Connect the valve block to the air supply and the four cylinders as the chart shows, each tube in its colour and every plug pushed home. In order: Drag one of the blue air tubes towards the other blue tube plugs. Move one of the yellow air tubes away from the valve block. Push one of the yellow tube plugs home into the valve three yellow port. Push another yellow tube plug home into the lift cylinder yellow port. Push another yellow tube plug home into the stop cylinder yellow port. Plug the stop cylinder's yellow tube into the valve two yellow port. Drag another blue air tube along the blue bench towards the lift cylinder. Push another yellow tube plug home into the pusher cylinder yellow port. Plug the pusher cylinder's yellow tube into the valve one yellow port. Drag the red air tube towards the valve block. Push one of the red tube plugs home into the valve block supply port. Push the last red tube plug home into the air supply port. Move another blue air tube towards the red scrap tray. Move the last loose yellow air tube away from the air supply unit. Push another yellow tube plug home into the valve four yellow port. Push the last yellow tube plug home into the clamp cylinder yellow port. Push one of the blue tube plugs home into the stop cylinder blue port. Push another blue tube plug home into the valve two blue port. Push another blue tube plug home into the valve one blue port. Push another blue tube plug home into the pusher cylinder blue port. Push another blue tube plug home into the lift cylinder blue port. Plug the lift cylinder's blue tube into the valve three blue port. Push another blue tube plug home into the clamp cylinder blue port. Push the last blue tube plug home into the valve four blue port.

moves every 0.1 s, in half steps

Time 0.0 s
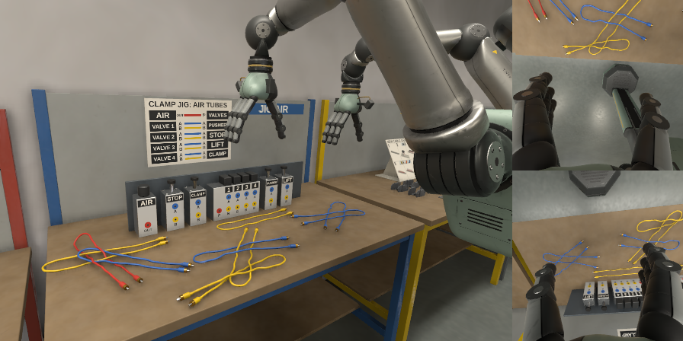C514 R577530500500600500415500447126t500425645i523574647m500574647r477574647e653455479 L502522436501600500584500554126t500576645i523426647m500426647r477426647e536452368

R504498499 L504498499
Li500498499r500498499
Li500490495r500490495
Li500486493r500486493
Li500480489r500480489
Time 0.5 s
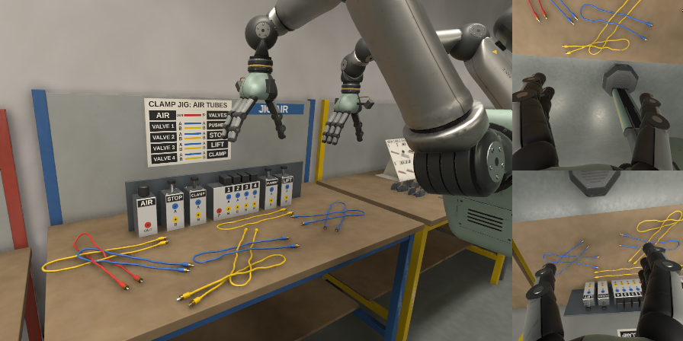C514 R577530500500600500415500447126t500425645i523574647m500574647r477574647e653455479 L502522435501600500584499554126t500576645i523416642m500426647r477416642e536452368

Li500484491r500484491
Li500487491r500487491
Li500491492r500491492
hold
Li500497498r500497498
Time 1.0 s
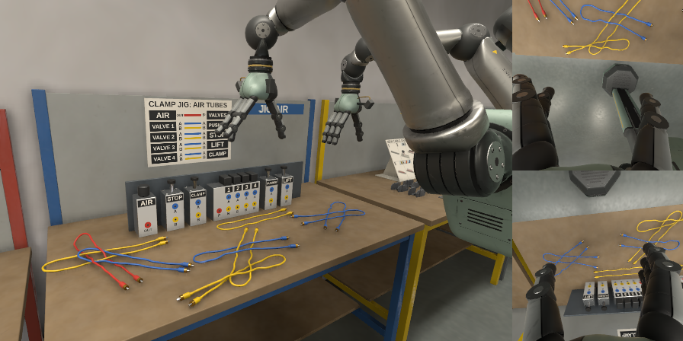C514 R577530500500600500415500447126t500425645i523574647m500574647r477574647e653455479 L502522436501600500584499554126t500576645i523402633m500426647r477402633e536452368

Ri500503499r500503499 Li500495496r500495496
Ri500511495r500511495 Li500497497r500497497
Ri500517491r500517491 Li500497497r500497497
Ri500520489r500520489 Li500498498r500498498
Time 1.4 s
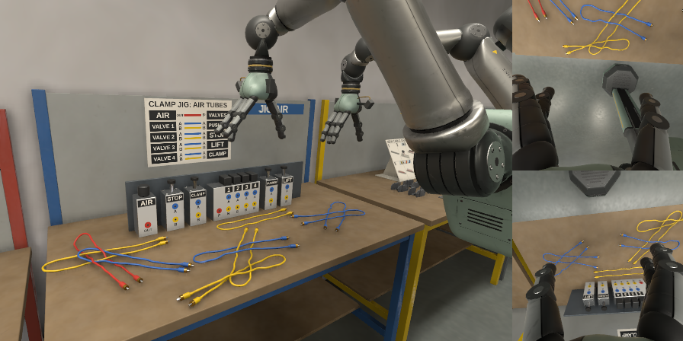C514 R577530500500600500415500447126t500425645i523585641m500574647r477585641e653455479 L502522436501600500584499554126t500576645i523401632m500426647r477401632e536452368

Li500497498r500497498
Ri500513491r500513491
Ri500507494r500507494 Li500497497r500497497
hold
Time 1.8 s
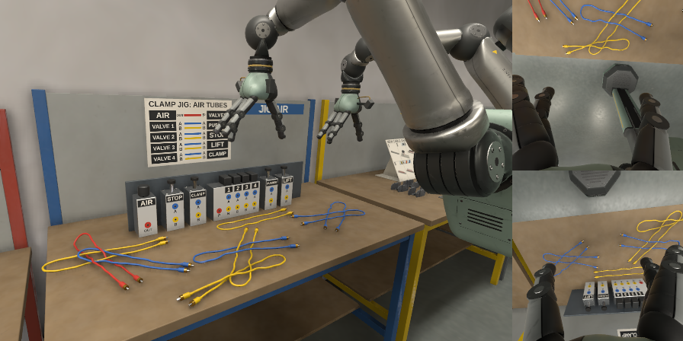C514 R577530500500600500415500447126t500424645i523599632m500574647r477599632e653455479 L502522436501600500584499554126t500576645i523398630m500426647r477398630e536452368

Ri500504496r500504496 Li500499499r500499499
R514508504t500504500m500496500 Lt500496500m500504500
R530520509501500502500t500507500m500493500 Lt500493500m500508500
R552536519t500510500m500490500 Lt500490500m500510500
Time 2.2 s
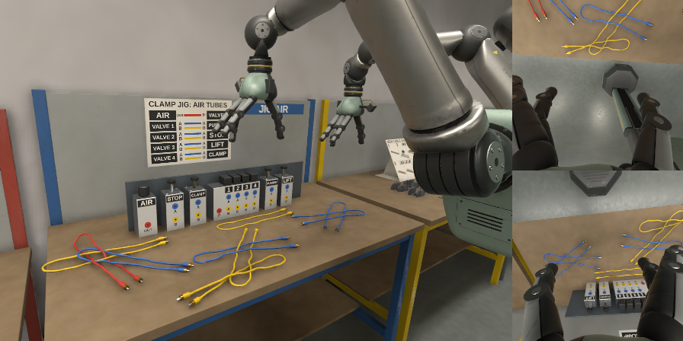C514 R581533502499600500415499447121t500429645i523599633m500568647r477599633e656456482 L502522435501600500584499554121t500571645i523397629m500432647r477397629e536452368

R572550528503500501500t500511500m500490500 Lt500489500m500510500
R584560532503500501500t500510500m500489500 Lt500490500m500510500
R588564533503500501500t500508500m500489500e576520549 Lt500492500m500511500
R591568534503500501500t500506499m500489499e579522544 Lt500494500m500511500
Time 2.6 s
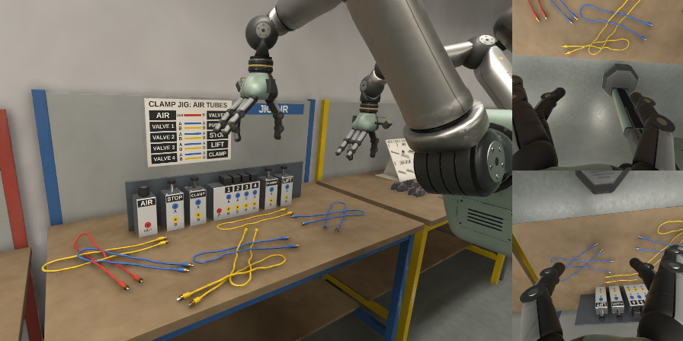C514 R596545508498600502415499447100t500439646i523599633m500557647r477599633e672459493 L502522436501600500584499554100t500561646i523397629m500442647r477397629e536452368

R591566534503500501500t500506499m500489499 Lt500495500m500511500
R588566533503500501500t500506499m500489498 Lt500494499m500511498
R591568534505500503500t500507500m500489494 Lt500493499m500511494
R591566534t500508500m500489490e577552539 Lt500492499m500511490
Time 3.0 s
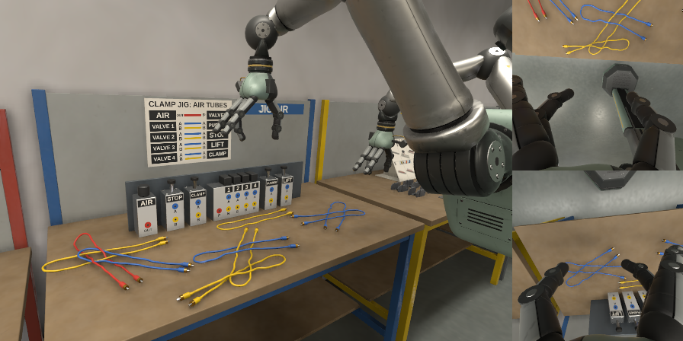C514 R618562517497600505415500447078t500446645i523599633m500541643r477599633e689466502 L502522436501600500584499554077t500553645i523397629m500458644r477397629e536452368

R591566534503500501500t500509500m500489487 Lt500491500m500511487
R589566535503500501500t500509497m500489489e575564533 Lt500491497m500511489
R584562532t500509494m500490494e573564525 Lt500491494m500511493
R574556529503500501500t500509491m500489497 Lt500491491m500511497
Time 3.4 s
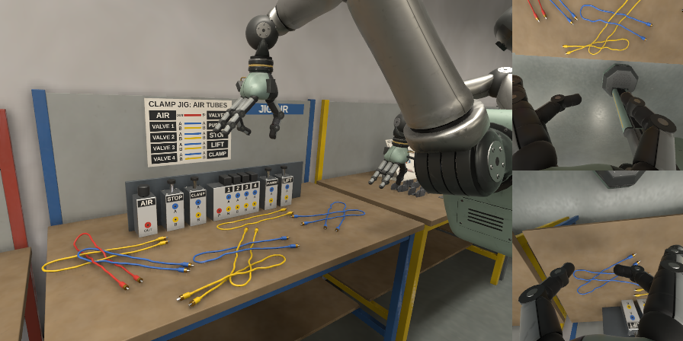C514 R636576525496600505415499447054t500457642i523599633m500529631r477599633e707480509 L502522436501600500584499554054t500543642i523397629m500472631r477397629e536452368

R560544523504500501500t500510488m500494499 Lt500491488m500506499
R547534517t500510488m500494499 Lt500490488m500505499
R533524511t500510492m500496500e528536508 Lt500490492m500504500
R521514506t500508496e519532509 Lt500492496m500504500
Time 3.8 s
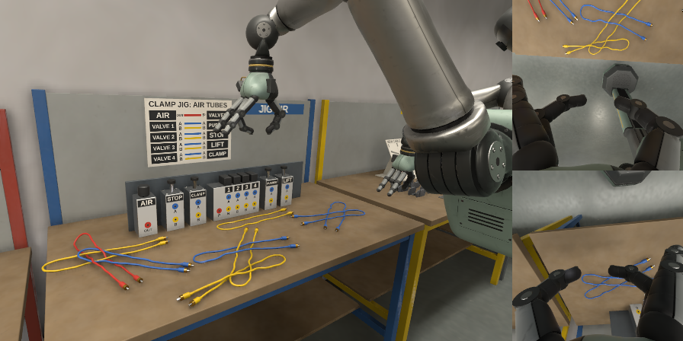C514 R645584529495600507415500447035t500469629i523599633m500522630r477599633e717488510 L502522436501600500584499554035t500531629i523397629m500478631r477397629e536452368

Rt500507499 Lt500493499
R502500499t500506500 Lt500494500
Lt500493501
Rt500504499i500503497m500494497r500503497 Lt500496499i500502502m500506497r500502502
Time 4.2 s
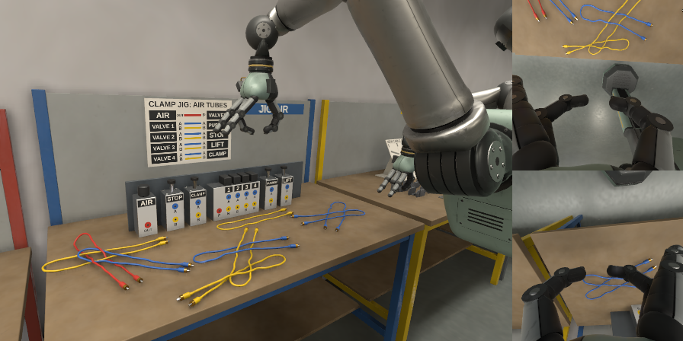C514 R646584529495600507415500447028t500475629i523599633m500520631r477599633e718490510 L502522436501600500584500554026t500524629i523397629m500480631r477397629e536452368

Rt500501500i500504496m500499500r500504496 Lt500499500i500500501m500500499r500500501
R501498497t500503500 Lt500498500m500499500
R503496497t500504499i500503497m500495498r500503497 L503498497t500497499i500501501m500504499r500501501
Rt500502501i500504496m500502501r500504496 L503496495t500498500i500500499m500498501r500500499
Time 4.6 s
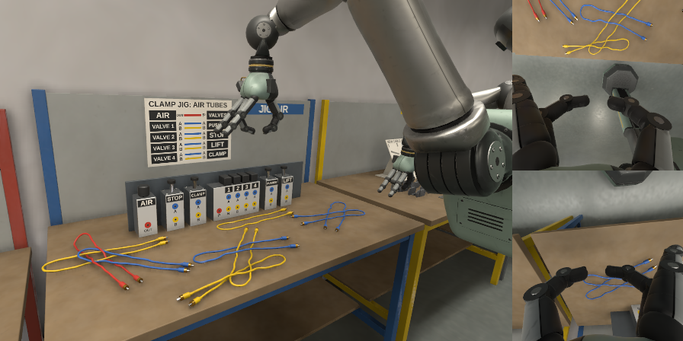C514 R646584529495600507415500447021t500478628i523598633m500517629r477598633e718490510 L502522436501600500584500554022t500522629i523399630m500483629r477399630e536452368

Rt500501500
Ri500507494r500504496
Li500496496r500496496
R499498498i500504496 Li500496496r500496496
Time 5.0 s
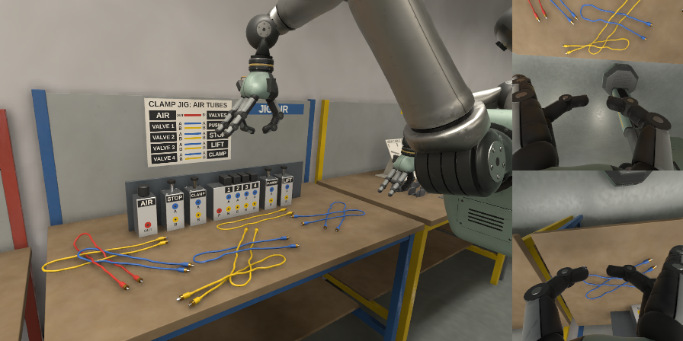C514 R646584529495600507415500447024t500478629i523602629m500520631r477597634e718490510 L502522435501600500584500554024t500522629i523401632m500480630r477401632e537452368

Li500496496r500496496
L499498492503498501500
Rr500504497 L496496487503494501500
L492494482503490501500
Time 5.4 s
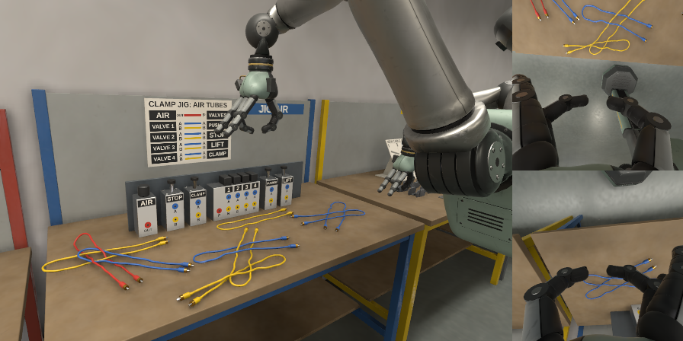C514 R646584529495600507415500447024t500478629i523602629m500520631r477598633e718490510 L502521434500600501583499556024t500522629i523402633m500480630r477402633e536452366

L488492476504488501500i500496496r500496496
Rr500504496 L485492471506486500500e500502475
L483490467506482500500e503502470
Rr500504497 L484490463508480499500e502506466
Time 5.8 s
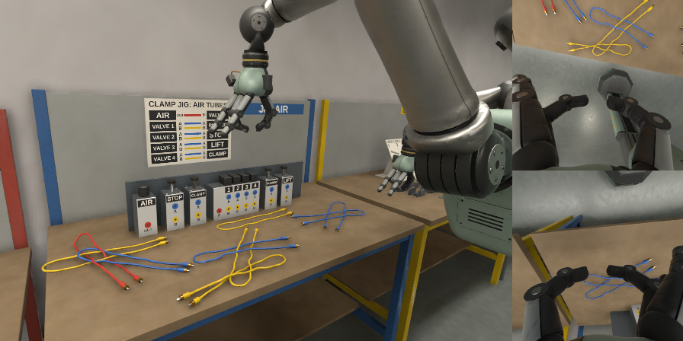C514 R646584529495600507415500447024t500478629i523602629m500520631r477599632e718490510 L498520428500600506575497566024t500522629i523402633m500480630r477402633e536453359

L483492459508480499500i500496496r500496496e500510460
L482494455510476497500e499514456
Rr500501499 L483498453510474497500e498516453
L482502451511472496500e496522447
